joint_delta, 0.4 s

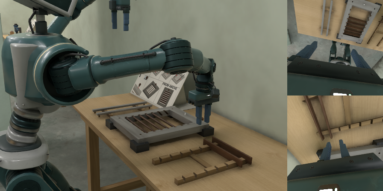R joints 106 37 -119 80 -74 72 -52, 551 -236 921, 4 1 -100, -100 0 -4, 27. L joints 131 38 -90 87 124 -115 57, 404 189 1242, 0 0 -100, 0 -100 0, 110. Torso joints 368. Base. Camera -176 -1083 1344, 46 84 -29, 88 -48 1

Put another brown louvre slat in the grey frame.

R449520482383523494363500 L500499500499500499499500 B500500500
